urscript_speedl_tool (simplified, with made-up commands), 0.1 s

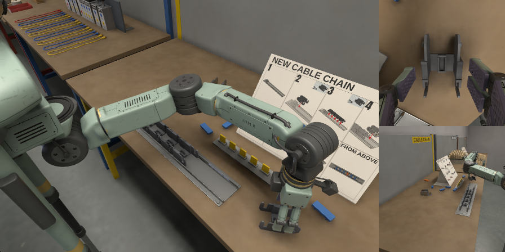R 215 584 310, 0 100 0, -21 0 -98, 72. Base. Camera 643, -2 67 74, 100 4 0

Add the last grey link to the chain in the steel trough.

speedl(in_tool([0.002, 0.001, 0.065, 0.00, 0.00, 0.00]), a=5)
rq_move(101)
set_base([0.000, 0.000, 0.00])
